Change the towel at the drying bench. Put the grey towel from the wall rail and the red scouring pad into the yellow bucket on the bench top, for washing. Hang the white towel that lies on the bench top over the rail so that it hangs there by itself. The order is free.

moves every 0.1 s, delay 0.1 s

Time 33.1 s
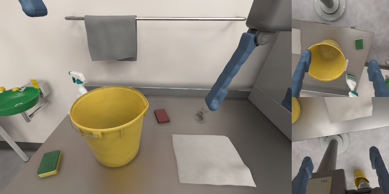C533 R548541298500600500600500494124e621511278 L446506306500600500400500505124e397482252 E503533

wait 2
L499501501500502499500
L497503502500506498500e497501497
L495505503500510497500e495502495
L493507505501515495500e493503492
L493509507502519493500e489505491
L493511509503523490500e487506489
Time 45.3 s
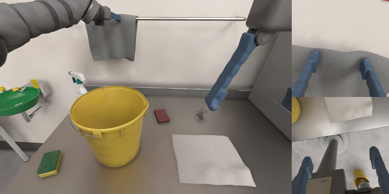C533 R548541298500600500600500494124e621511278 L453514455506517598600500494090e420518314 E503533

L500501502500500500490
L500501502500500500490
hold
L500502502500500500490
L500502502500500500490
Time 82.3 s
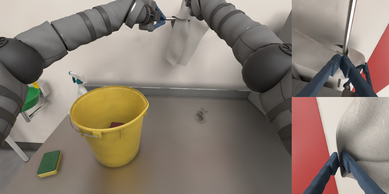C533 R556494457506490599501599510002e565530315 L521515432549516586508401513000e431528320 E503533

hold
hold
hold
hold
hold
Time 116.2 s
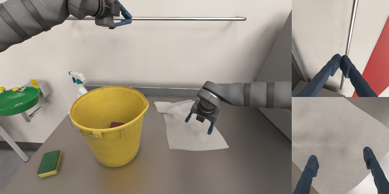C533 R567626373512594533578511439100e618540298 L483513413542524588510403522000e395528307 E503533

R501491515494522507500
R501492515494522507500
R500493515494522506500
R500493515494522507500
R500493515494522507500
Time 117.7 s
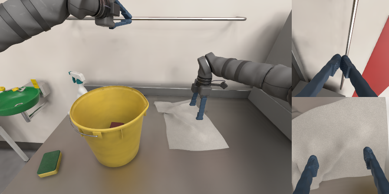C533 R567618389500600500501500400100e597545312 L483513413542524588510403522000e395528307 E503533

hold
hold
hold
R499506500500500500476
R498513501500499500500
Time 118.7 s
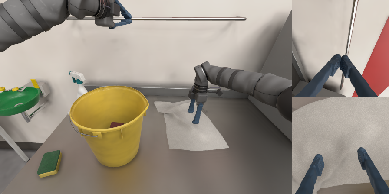C533 R565631391500600499502499400076e595551314 L483513413542524588510403522000e395528307 E503533

R496534502
R497525502501499500500
R498516501
R499508501
hold
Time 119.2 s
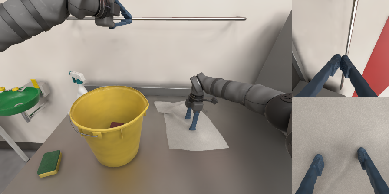C533 R564642391500600500503500400076e592559315 L483513413542524588510403522000e395528307 E503533

hold
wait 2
R500502500
R500503500
R500504500
R500504500
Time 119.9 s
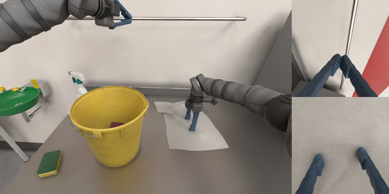C533 R564643392500600500503500400076e592559315 L483513413542524588510403522000e395528307 E503533

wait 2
R500504500500500500490
R500503500500500500490
R500502500500500500490
hold
R500503499500500500490
R500503499500500500490
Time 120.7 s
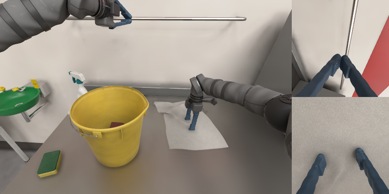C533 R564643392500600500503500400067e592559315 L483513413542524588510403522000e395528307 E503533

R500502499500500500490
R500502500500500500490
R501502500500500500490
R501502500500500500490
R500502500500500500490
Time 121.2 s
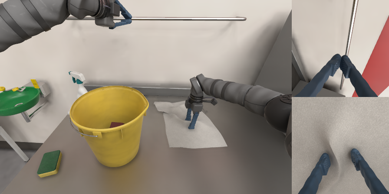C533 R564643392500600500503500400047e592559315 L483513413542524588510403522000e395528307 E503533

R500503500500500500490
R500502500500500500490
R500502500500500500490
R500502500500500500490
R500502499500500500490
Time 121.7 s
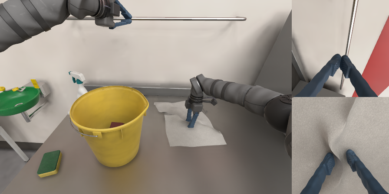C533 R564644392500600500503500400022e592560315 L483513413542524588510403522000e395528307 E503533

R500501500500500500491
hold
R500501500500500500497
R500501500
R500502500500500500505
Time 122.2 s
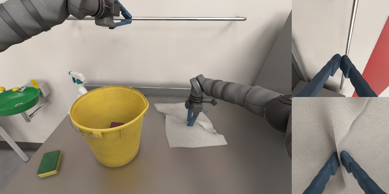C533 R564644391500600500504500400002e592560315 L483513413542524588510403522000e395528307 E503533

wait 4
R500503499
hold
R501502499
hold
hold
R500502500
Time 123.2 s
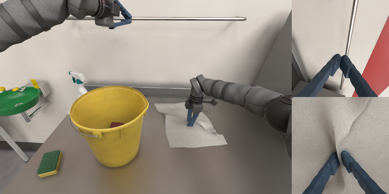C533 R564644392500600500504500400005e592560315 L483513413542524588510403522000e395529307 E503533

hold
hold
hold
hold
R500503500
hold
R500502500
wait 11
R500503500
hold
hold
R500501500500500500495
hold
R500502500
hold
hold
hold
hold
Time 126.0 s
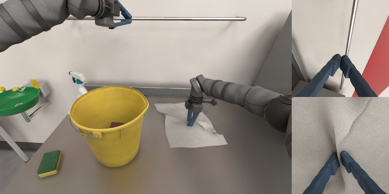C533 R564644392500600500503500400002e592560315 L483513413542524588510403522000e395529307 E503533

hold
R500497499499502500500
R500488498499504500500
R500472496500509500500
R501453494500513500500
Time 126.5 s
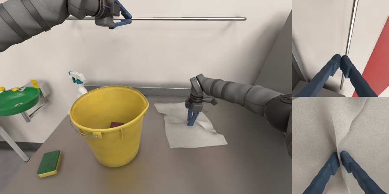C533 R564643391500600500501500400002e592559315 L483513413542524588510403522000e395529307 E503533

R501439492500517500500
R501431491499519500500
R500429490499520500500
R500429490499521500500
R500429491499521500500
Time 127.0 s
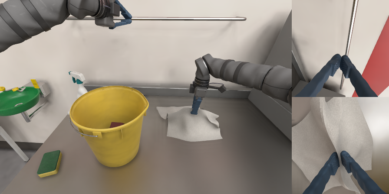C533 R564617388500600501476501403002e597545312 L483513413542524588510403522000e395529307 E503533

R500429491499520500500
R501431490499520500500
R500435490499522500500
R500442490498523500500
R499451492499524500500
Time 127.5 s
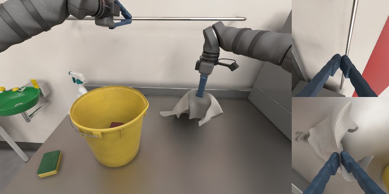C533 R565588384500600500447500415002e597529307 L483513413542524588510403522000e395529308 E503533

R498461492499523500500
R499468493500524500500
R499474495499524500500
R500477495499524500500
R500480495500524500500
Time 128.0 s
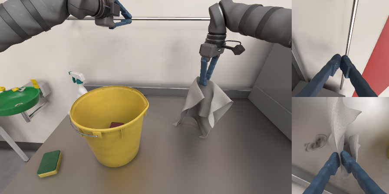C533 R564572381500600500421500439002e594521304 L483513413542524588510403522000e395529307 E503533

R499482495500524500500
R499484495500524500500
R499485495500524500500
R499486495500524499500
R499486495500524499500
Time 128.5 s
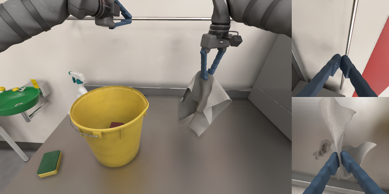C533 R564565379500600500405500470002e593517303 L483513413542524588510403522000e395529307 E503533

R499486495500524500500
R498486495500524500500
R499486495500524500500
R499486496500524500500
R499488496500524501500
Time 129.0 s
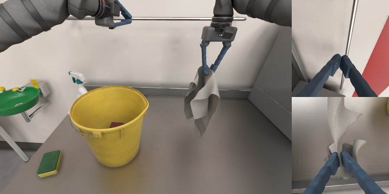C533 R563559377500600500400500505002e592514301 L483513413542524588510403522000e395529307 E503533

R499488496501524501500
R499488496501524501500
R499488497501524501500
R499489497502524501500
R499490498502524501500
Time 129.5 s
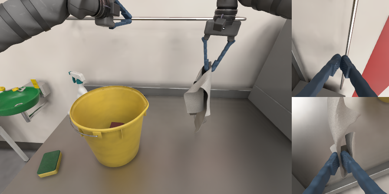C533 R563554375499600501408498539002e593512300 L483513413542524588510403522000e395529307 E503533

R499490498503524502500
R498491498503523502500
R498491498504523503500
R498492498504523503500
R498492499504524503500
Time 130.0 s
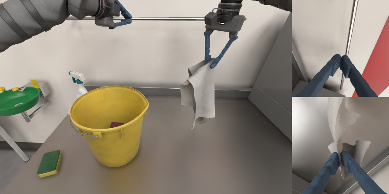C533 R562550374497600506427494568002e595511298 L483513413542524588510403522000e395529307 E503533

R498492499504524503500
R498492500504524503500
R498492499504524502500
R498492500505523502500
R499492499505524502500
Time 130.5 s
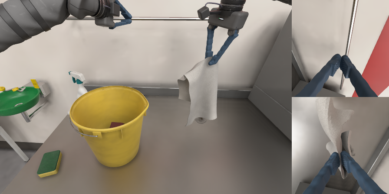C533 R561547374497599514455487588002e599510296 L483513413542524588510403522000e395529307 E503533

R499492499504524503500
R498492499504524503500
R498493499504523503500
R499493499504522502500
R499493499504519502500
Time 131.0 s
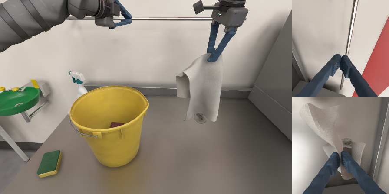C533 R561544374499598521488479597002e601510294 L483513413542524588510403522000e395529307 E503533

R499494499503515502500
R499497500502510501500
R500498500
hold
hold
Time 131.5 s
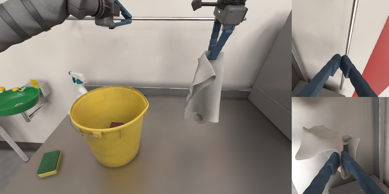C533 R561542374502597524506476597002e602509293 L483513413542524588510403522000e395529307 E503533

hold
hold
hold
hold
hold
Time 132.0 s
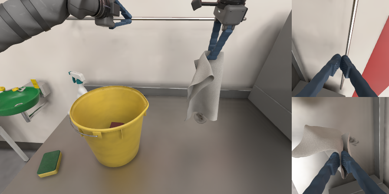C533 R561542374502597524506476597002e602509293 L483513413542524588510403522000e395529307 E503533

hold
hold
hold
hold
hold
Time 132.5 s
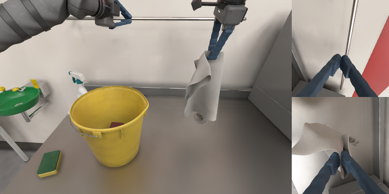C533 R561542374502597524506476597002e602509293 L483513413542524588510403522000e395529307 E503533

hold
hold
hold
hold
hold
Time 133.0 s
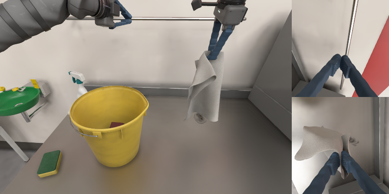C533 R561542374502597524506476597002e602509293 L483513413542524588510403522000e395529307 E503533

hold
hold
hold
hold
hold
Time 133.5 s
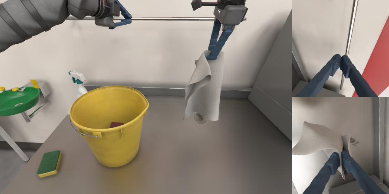C533 R561542374502597524506476597002e602509293 L483513413542524588510403522000e395529307 E503533

hold
hold
hold
hold
hold
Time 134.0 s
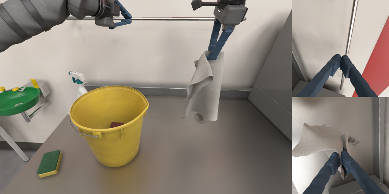C533 R561542374502597524506476597002e602509293 L483513413542524588510403522000e395529307 E503533

hold
hold
hold
hold
hold
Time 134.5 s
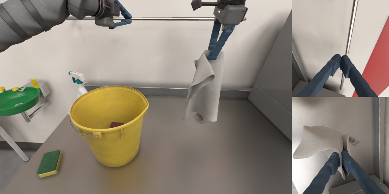C533 R561542374502597524506476597002e602509293 L483513413542524588510403522000e395529307 E503533

hold
hold
hold
hold
hold
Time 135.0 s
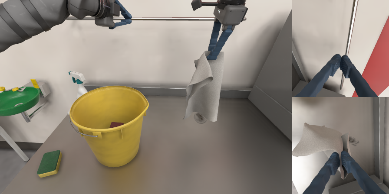C533 R561542374502597524506476597002e602509293 L483513413542524588510403522000e395529307 E503533

hold
hold
hold
hold
hold
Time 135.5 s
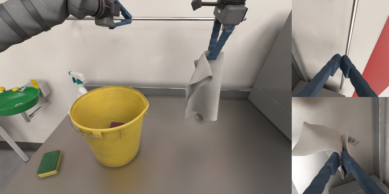C533 R561542374502597524506476597002e602509293 L483513413542524588510403522000e395529307 E503533

hold
hold
hold
hold
hold
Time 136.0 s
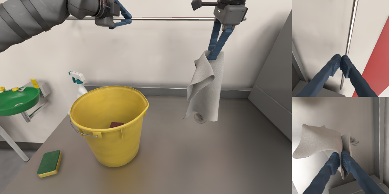C533 R561542374502597524506476597002e602509293 L483513413542524588510403522000e395529307 E503533

hold
hold
R500499501
R500494504503500500500
R500486509507500500500
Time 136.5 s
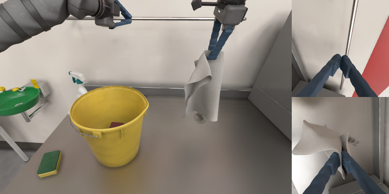C533 R561542374502597524506476597002e602509293 L483513413542524588510403522000e395529307 E503533

R499473516513500499500
R499462523518500499500
R498455529521500498500
R498452531523500499500
R498451531524500499500
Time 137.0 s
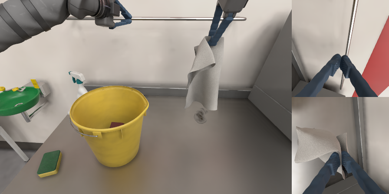C533 R560529382503590544505456590002e601507292 L483513413542524588510403522000e395529307 E503533

R498450531524500499500
R498450531524500498500
R498450531524500498500
R498451530524500498500
R499450530524500499500
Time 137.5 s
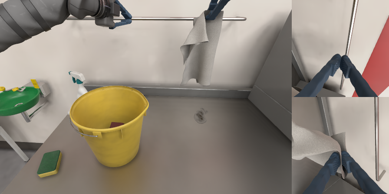C533 R559508395505571571504429570002e599505291 L483513413542524588510403522000e395528307 E503533

R499450530524500499500
R498450531524500499500
R498451531524500498500
R498452531524500498500
R498454533524500498500
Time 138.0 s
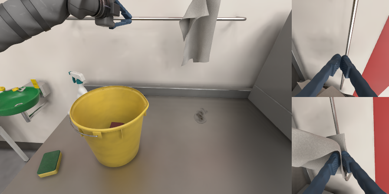C533 R559487408506543590502410543002e596505293 L483513413542524588510403522000e395528307 E503533

R498456534525500499500
R498461538525500499500
R498465541525500499500
R498473546524500498500
R498480551524500498500
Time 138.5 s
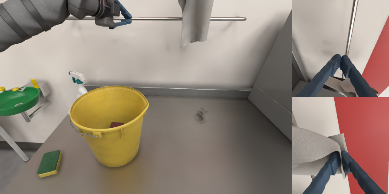C533 R558470423506511599501401511002e590509298 L483513413542524588510403522000e395528308 E503533

R498490554523500498500
R498497555522500499500e450525526
R497511548516500499500e448523522 L506500503
R494524539e453521517 L514501507501501499500
R492534529503501500500 L530502514502502499500
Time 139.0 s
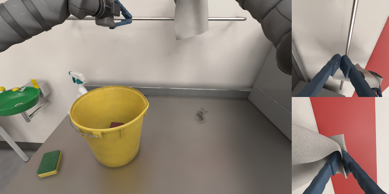C533 R557467445505483598499401483002e573518309 L484513414542524588510403522000e396528308 E503533

R491540522498501500500 L545503521503503499500
R487540517496501500500 L556503526503504499500
R486538513496500500500 L562503528504504498500
R484536511496500501500 L562503528504503498500e557505521
R483533509496500501500 L560503528504503498500e558505518
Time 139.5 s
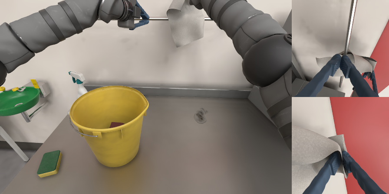C533 R552483453506485599499401485002e563525313 L504514423547520586509402518000e411530316 E503533

R486527507496500501500 L550502523504503498500e551504513
R489520505497500500500 L537501517
R494512503 L522500510
hold
hold
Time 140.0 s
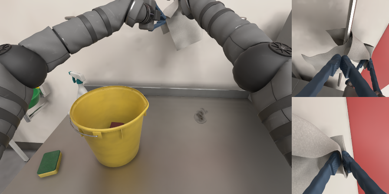C533 R547493456506490599500401490002e560529314 L521515431550516585508401514000e431531321 E503533

hold
hold
R500500500
hold
hold
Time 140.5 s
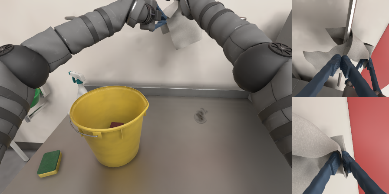C533 R547493456506490599500401490002e560529315 L522515431550516585508401514000e432532322 E503533

hold
hold
hold
hold
hold
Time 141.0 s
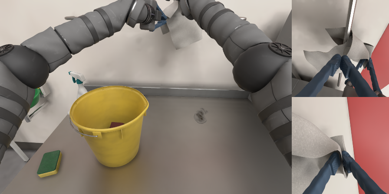C533 R547493456506490599500401490002e560529315 L522515431550516585508401514000e432532322 E503533

hold
hold
hold
hold
hold
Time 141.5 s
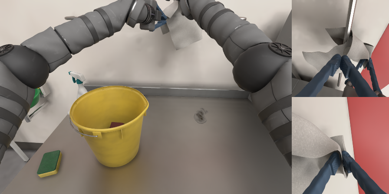C533 R547493456506490599500401490002e560529315 L522515431550516585508401514000e432532322 E503533

hold
hold
hold
hold
hold
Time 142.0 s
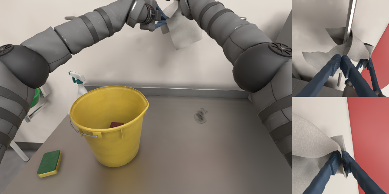C533 R547493456506490599500401490002e560529315 L522515431550516585508401514000e432532322 E503533

L494506503
L487512508
L475524515500499501500
L467531521499499501500
L462537529499498501500
